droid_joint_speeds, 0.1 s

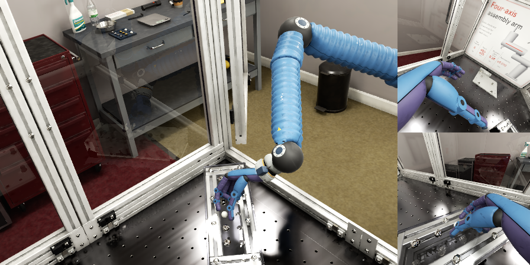R joints -46 136 45 100 54 -72 161, 909 -391 103, 68 9 -73, 13 -99 0, 20, tips 16 16 144, 15 65 142, 7 36 80, -9 32 71. L joints 70 12 -24 118 11 -104 105, 786 66 339, 66 -63 -40, -67 -74 6, 116, tips 15 27 139, 23 -111 142, 6 -111 142, -11 -111 137. Torso joints 230. Camera 1356 203 909, -45 -68 -58, -78 61 -11

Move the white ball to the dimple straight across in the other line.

[0.00, 0.00, 0.00, 0.00, 0.00, 0.00, 0.00, 0.85, -0.001, 0.012, 0.003, 0.000, 0.000, 0.000, 0.000, 0.000, 0.000, 0.000, 0.000, 0.000, 0.00, 0.00, 0.00, 0.00, 0.00, 0.00, 0.00, 0.00, 0.000, 0.000, 0.000, 0.000, 0.000, 0.000, 0.000, 0.000, 0.000, 0.000, 0.000, 0.000, 0.000]
